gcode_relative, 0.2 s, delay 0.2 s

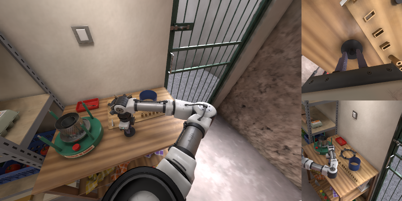R 614 68 42, 1 0 -100, 96 -28 1, 28. Base. Camera 252 -13 614, 72 -12 -68, -16 -99 0

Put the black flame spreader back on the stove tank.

G91 G1 X0.1 Y0.0 Z-0.8
